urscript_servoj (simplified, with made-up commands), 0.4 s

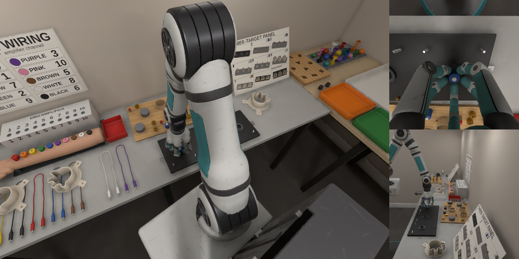R joints 13 23 135 1 22 -38, 411 -80 41, 0 0 -100, 91 41 0, 29, tips 0 -23 146, 21 -7 146, 13 18 146, -13 18 146, -21 -7 146. Torso joints 679. Base. Head -37 54. Camera 1 142 816, 47 -36 -80, -60 -80 0
servoj([0.2272, 0.4068, 2.3596, 0.0106, 0.3778, -0.6639])
rq_move(208)
set_thumb([0.000, -0.023, 0.146])
set_index([0.021, -0.007, 0.146])
set_middle([0.013, 0.018, 0.146])
set_ring([-0.013, 0.018, 0.146])
set_little([-0.021, -0.007, 0.146])
set_torso([0.679])
set_base([0.000, 0.000, 0.0000])
set_head([-0.6433, 0.9348])

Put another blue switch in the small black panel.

servoj([0.2269, 0.3928, 2.3594, 0.0101, 0.3919, -0.6631])
rq_move(202)
set_thumb([0.000, -0.024, 0.147])
set_index([0.024, -0.008, 0.146])
set_middle([0.015, 0.021, 0.147])
set_ring([-0.015, 0.020, 0.147])
set_little([-0.024, -0.008, 0.147])
set_base([0.000, 0.000, -0.0004])
set_head([-0.6405, 0.9331])
